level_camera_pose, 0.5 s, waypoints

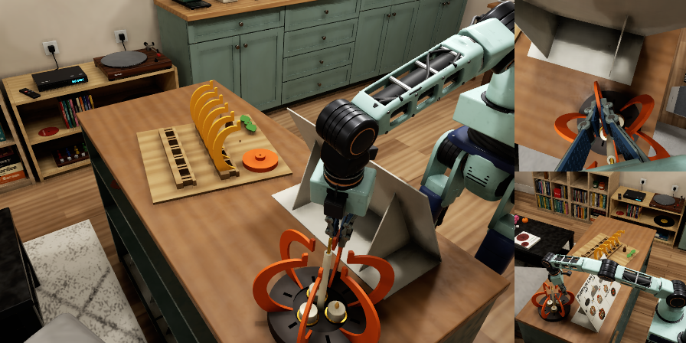R 160 553 564, 11 97 22, 90 -1 -43, 5. Base. Camera 716, 0 58 82, 100 0 0
R540638391511597522590499457005 B500500500

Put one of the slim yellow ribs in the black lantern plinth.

R540638391512597522590499457017
